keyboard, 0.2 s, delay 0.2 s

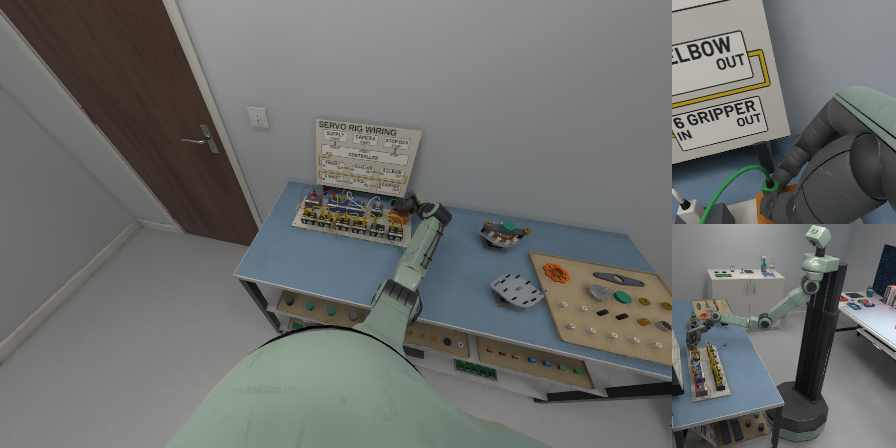R 276 704 695, -55 73 42, 64 4 76, 1, tips 22 41 149, 22 68 150, 8 54 75, -14 52 67. Base. Head -8 50. Camera 777, 0 76 65, 100 0 0

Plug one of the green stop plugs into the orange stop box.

> d7 r13 s6 z2 thumb 1 -3 0 index -1 2 0
